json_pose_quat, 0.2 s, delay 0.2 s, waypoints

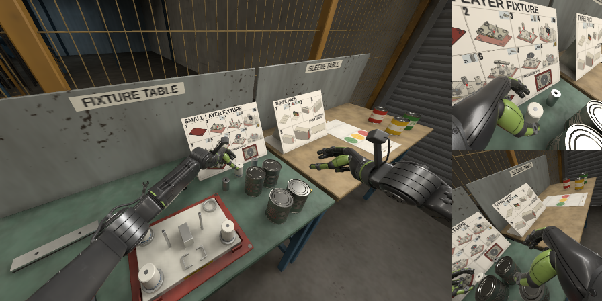R 519 -305 240, 56 60 -57, 74 -68 1, 60, tips 15 9 124, 24 85 125, 6 84 125, -10 40 66, -21 39 60. L 685 -43 90, 12 -69 -71, -99 -17 0, 63, tips 15 -8 125, 24 -85 126, 6 -86 125, -10 -40 66, -22 -39 59. Base. Camera 110 -2 583, 80 0 -60, 0 -100 0
{"right": {"position": [0.519, -0.305, 0.240], "rotation": [0.183, -0.812, -0.358, -0.424], "gripper": 0.060, "thumb": [0.015, 0.009, 0.124], "index": [0.024, 0.085, 0.125], "middle": [0.006, 0.084, 0.125], "ring": [-0.010, 0.040, 0.066], "little": [-0.021, 0.039, 0.060]}, "left": {"position": [0.685, -0.043, 0.090], "rotation": [0.245, 0.708, -0.595, 0.291], "gripper": 0.063, "thumb": [0.015, -0.008, 0.125], "index": [0.024, -0.085, 0.126], "middle": [0.006, -0.086, 0.125], "ring": [-0.010, -0.040, 0.066], "little": [-0.022, -0.039, 0.059]}, "base": [0.000, 0.000, 0.000]}

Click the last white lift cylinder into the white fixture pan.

{"right": {"gripper": 0.061, "middle": [0.006, 0.085, 0.125]}, "left": {"position": [0.688, -0.061, 0.055], "rotation": [0.245, 0.708, -0.594, 0.291], "index": [0.023, -0.085, 0.126]}}
